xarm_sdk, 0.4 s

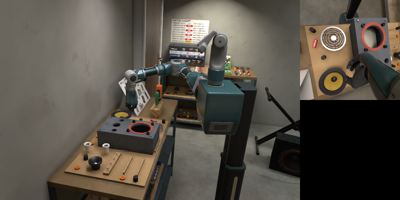R 480 -431 186, 34 -55 -76, -39 65 -65, 21, tips 16 28 124, 24 64 125, 6 65 124, -10 40 65, -21 39 59. Base. Camera 363 1077 836, -1 -93 -37, -100 0 2
arm.set_servo_cartesian([480.2, -430.6, 186.2, -139.7, 0.3, -148.9])
arm.set_gripper_position(186)
arm.move_thumb(15.5, 28.2, 123.7)
arm.move_index(23.6, 63.8, 124.8)
arm.move_middle(6.5, 64.8, 124.5)
arm.move_ring(-10.2, 40.4, 65.3)
arm.move_little(-21.5, 39.3, 58.8)
base.move(0.0, 0.0, 0.0)

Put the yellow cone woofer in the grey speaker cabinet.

arm.set_servo_cartesian([487.3, -464.8, 124.2, -127.1, 0.2, -135.4])
arm.set_gripper_position(199)
arm.move_thumb(15.5, 27.3, 123.9)
arm.move_index(23.7, 65.8, 125.1)
arm.move_middle(6.5, 66.1, 125.3)
arm.move_ring(-9.5, 40.1, 66.6)
arm.move_little(-20.9, 38.8, 59.5)
base.move(-0.1, 0.1, 0.0)
